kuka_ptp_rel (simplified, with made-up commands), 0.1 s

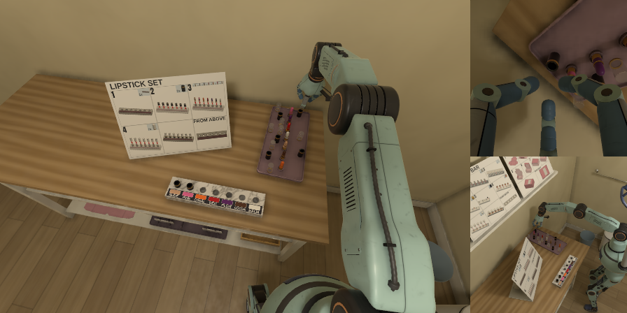R joints 9 66 38 1 55 -102, 745 -127 110, 25 -5 -97, -4 100 -6, 27, tips 0 -21 146, 19 11 146, -19 10 146. Torso joints 305. Base. Head -3 56. Camera 42 207 746, 56 -3 -83, -5 -100 0

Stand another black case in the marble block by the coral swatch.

PTP_REL {A1 -0.02, A2 1.65, A3 -2.07, A4 -0.02, A5 0.45, A6 0.04}
